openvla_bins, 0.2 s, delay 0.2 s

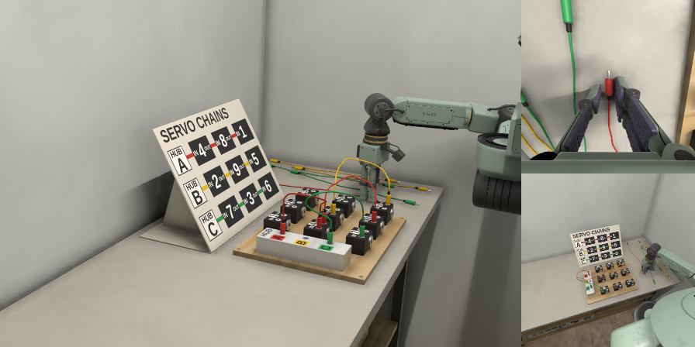R 307 56 1785, -4 95 30, -59 22 -77, 22. Base. Camera 604, 3 -95 -30

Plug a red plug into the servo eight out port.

128 128 128 128 128 128 16 128 128 128
